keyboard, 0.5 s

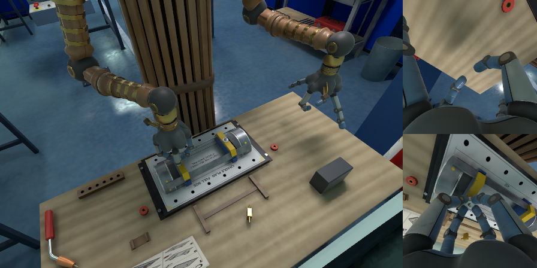R -138 688 494, 1 100 0, 97 -1 23, 19, tips 0 -19 179, 18 1 179, 0 20 180, -21 0 180. L 441 660 709, 0 100 0, -90 0 -43, 31, tips 0 26 162, 146 0 157, 0 -25 163, -145 0 158. Base. Camera 813, -5 75 66, 100 6 0

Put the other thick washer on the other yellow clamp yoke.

R> a1 f9 w2 x15 thumb -1 0 0 index 1 0 0 middle 1 0 0
